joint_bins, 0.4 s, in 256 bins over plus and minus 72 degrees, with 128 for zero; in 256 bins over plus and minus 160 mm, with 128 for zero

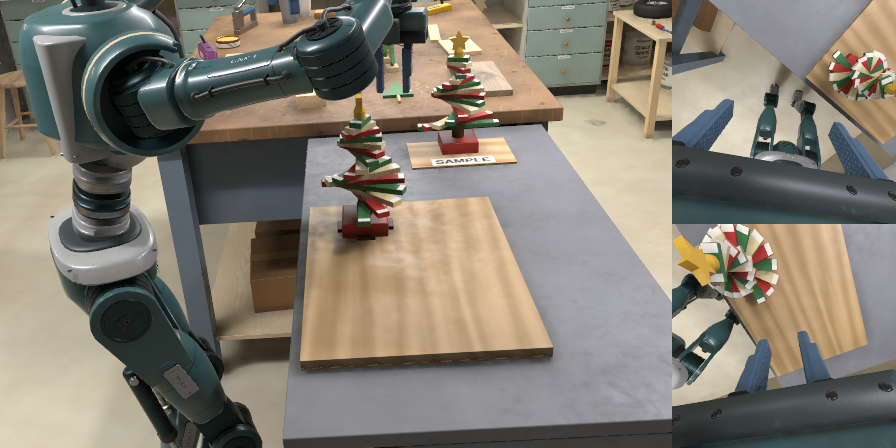R joints 110 52 -88 100 -74 106 -2, 442 -252 345, -1 0 -100, 79 -62 0, 32. L joints 113 30 -75 95 -66 114 -107, 401 112 430, 0 0 -100, 0 -100 0, 110. Torso joints 460. Base. Camera -139 -1273 708, 36 81 -47, 90 -44 -7

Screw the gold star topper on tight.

done
